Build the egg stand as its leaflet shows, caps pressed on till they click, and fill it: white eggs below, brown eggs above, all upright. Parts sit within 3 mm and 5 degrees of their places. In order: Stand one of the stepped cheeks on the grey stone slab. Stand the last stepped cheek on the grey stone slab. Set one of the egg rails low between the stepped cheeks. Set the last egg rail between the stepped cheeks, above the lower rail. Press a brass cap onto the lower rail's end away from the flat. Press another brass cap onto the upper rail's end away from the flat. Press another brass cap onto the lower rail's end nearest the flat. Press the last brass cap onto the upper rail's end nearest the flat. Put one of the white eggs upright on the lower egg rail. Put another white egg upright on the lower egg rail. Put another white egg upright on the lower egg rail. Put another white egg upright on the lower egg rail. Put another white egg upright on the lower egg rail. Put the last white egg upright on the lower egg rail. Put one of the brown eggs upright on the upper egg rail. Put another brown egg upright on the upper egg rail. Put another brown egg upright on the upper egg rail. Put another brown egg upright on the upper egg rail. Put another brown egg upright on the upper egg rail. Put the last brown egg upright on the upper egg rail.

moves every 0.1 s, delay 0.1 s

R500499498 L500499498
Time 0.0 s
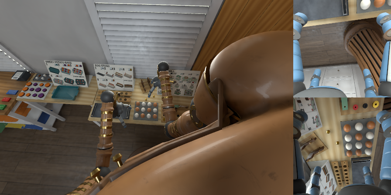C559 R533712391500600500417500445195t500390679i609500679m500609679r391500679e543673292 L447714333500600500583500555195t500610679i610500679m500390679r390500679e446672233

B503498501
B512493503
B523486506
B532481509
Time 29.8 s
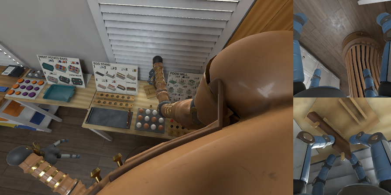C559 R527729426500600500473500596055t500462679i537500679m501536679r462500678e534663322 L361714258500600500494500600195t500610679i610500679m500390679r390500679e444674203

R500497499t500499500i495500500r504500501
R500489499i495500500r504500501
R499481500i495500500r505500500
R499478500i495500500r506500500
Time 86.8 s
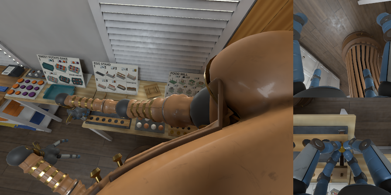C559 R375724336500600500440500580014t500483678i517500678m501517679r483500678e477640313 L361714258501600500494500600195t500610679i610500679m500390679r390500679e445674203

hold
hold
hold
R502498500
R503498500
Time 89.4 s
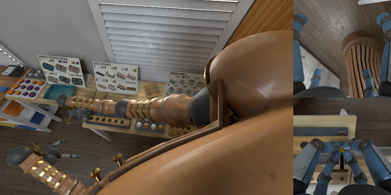C559 R375727336500600500440500580013t500483678i516500677m500516678r484500678e475640313 L361714258500600500494500600195t500610679i610500679m500390679r390500679e444674204

R502501499
R502496499
R502496499
hold
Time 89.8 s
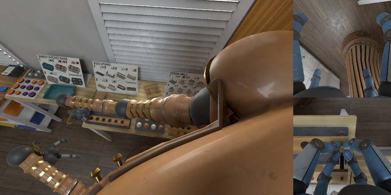C559 R375726335500600500440500580013t500483678i516500678m500516678r483500678e476640313 L361714258501600500494500600195t500610679i610500679m500390679r390500679e445674203

hold
Rt500510495i487501493m500485492r514501493
R502499500t500501500i499500500m500499500r501500500
Rt500499500i501500500m500501500r499500500
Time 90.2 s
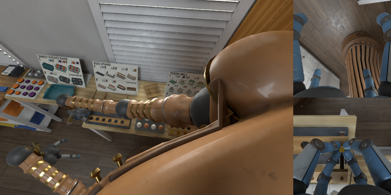C559 R375726335500600500440500580014t500483679i517500678m500517679r483500679e477640313 L361714258500600500494500600195t500610679i610500679m500390679r390500679e445674203

Rt500499499i501500499m500501499r499500499
Rt500498499i501500499m500501499r498500499
Rt500498499i502500499m500502499r498500499
Rt500494500i507500500m500507500r493500500
R502498499
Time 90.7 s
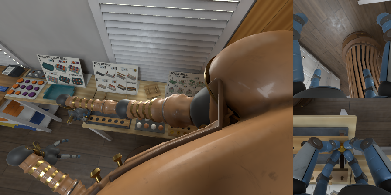C559 R375726335500600500440500580020t500479678i520500678m500519678r480500678e477640313 L361714258500600500494500600195t500610679i610500679m500390679r390500679e445674203

R502490500i505500501
R505480503
R519475507
R537477510e533522509
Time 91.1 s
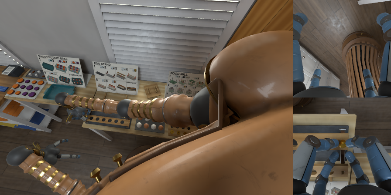C559 R377720336500600500440500580031t500475678i526500678m500525679r474500679e478641314 L361714258501600500494500600195t500610679i610500679m500390679r390500679e445674203

R552482513500501499500
R560488515500502499500
R564493516499502499500
R564495516499503499500
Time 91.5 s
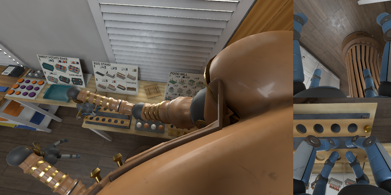C559 R399713342499600500441499581031t500475678i526500678m500526679r474500679e497654314 L361714258501600500494500600195t500610679i610500679m500390679r390500679e445674203

R564498516500504499500
R564501516500504498500
R564502516500504498500
R564502516500504498500
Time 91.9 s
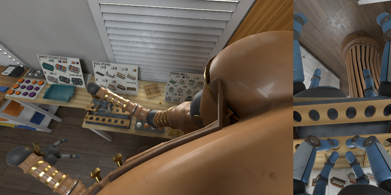C559 R427713349498600500445499584031t500475678i526500678m500526679r474500679e517666307 L361714258501600500494500600195t500610679i610500679m500390679r390500679e444674204

R566503516500504498500
R566504517501504499500
R566504517501504499500
R565504517500504498500
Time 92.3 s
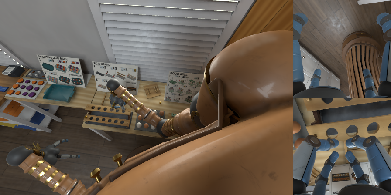C559 R455714356498600500450499587031t500475678i526500678m500526679r474500679e532672294 L361714258501600500494500600195t500610679i610500679m500390679r390500679e444674204

R564505517500504498500
R565506517500504499500
R565507517500504499500
R564508518500504498500
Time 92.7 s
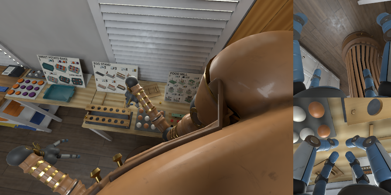C559 R483716363498600500456499590031t500475678i526500678m500526679r474500679e541674283 L361714258501600500494500600195t500610679i610500679m500390679r390500679e444674204

R563508516500504498500
R562508514500504499500
R561510513500503499500
R561512514501502499500
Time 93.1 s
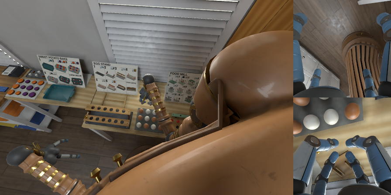C559 R510720370499600499461500592031t500475678i526500678m500526679r474500679e545674276 L361714258500600500494500600195t500610679i610500679m500390679r390500679e444674204

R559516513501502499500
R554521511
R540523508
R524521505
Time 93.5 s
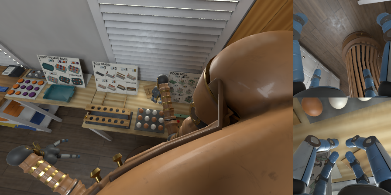C559 R534728375499600500462500593031t500475678i526500678m500526679r474500679e546674274 L360714258500600500494500600195t500610679i610500679m500390679r390500679e444674204

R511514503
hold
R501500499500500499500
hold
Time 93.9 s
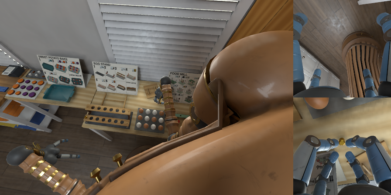C559 R538733377499600500462500593031t500475678i526500678m500526679r474500679e547674274 L360714258500600500494500600195t500610679i610500679m500390679r390500679e444674204

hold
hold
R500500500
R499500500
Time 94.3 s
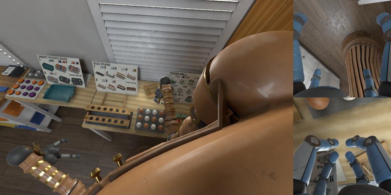C559 R538733376500600500462500593031t500475678i526500678m500526679r474500679e547674274 L360714258500600500494500600195t500610679i610500679m500390679r390500679e444674204

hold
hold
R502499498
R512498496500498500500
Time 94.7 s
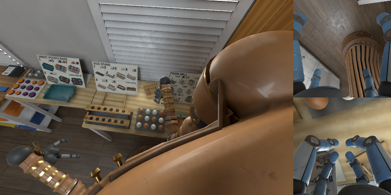C559 R538733377500600500462500593031t500475678i526500678m500526679r474500679e547674274 L360714258500600500494500600195t500610679i610500679m500390679r390500679e444674204

R523497493500494500500
R534496489500490500500
R539496486500488500500
R533500488500491500500
